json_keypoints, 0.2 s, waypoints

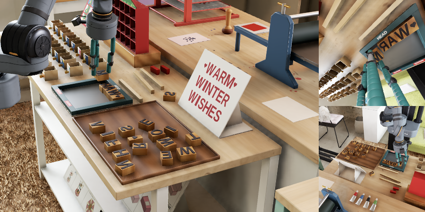R 475 154 71, 0 21 -98, 0 -98 -21, 47. Base. Camera -115 -1456 766, 41 80 -44, 89 -45 1
{"arm": {"points": [474.5, 129.0, 188.5, 474.6, 187.0, 78.2, 474.6, 121.6, 64.1]}, "base": [0.0, 0.0, 0.000]}

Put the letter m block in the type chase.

{"arm": {"points": [476.0, 127.1, 182.4, 476.1, 182.7, 71.6, 476.2, 122.2, 58.6]}, "base": [0.0, -0.2, 0.000]}
